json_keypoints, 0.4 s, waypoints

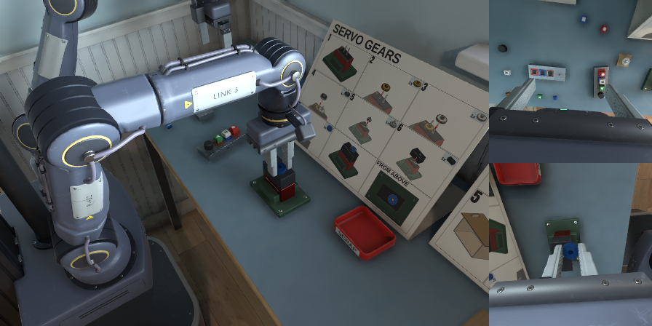R 442 -319 124, 0 0 -100, -100 1 0, 24. L 512 47 208, 0 0 -100, 0 -100 0, 110. Base. Camera 129 -775 662, 33 64 -69, 85 -53 -8
{"right": {"points": [441.8, -319.5, 244.1, 463.8, -319.6, 124.1, 420.0, -319.1, 124.1]}, "left": {"points": [512.1, 47.3, 328.0, 511.8, -17.6, 207.9, 511.8, 112.4, 208.0]}, "base": [0.0, 0.0, 0.000]}

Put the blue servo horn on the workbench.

{"right": {"points": [374.1, -404.1, 224.2, 391.9, -404.3, 104.2, 356.5, -403.9, 104.2]}, "left": {"points": [511.9, 47.3, 328.0, 511.8, -17.6, 207.9, 511.8, 112.4, 208.1]}}
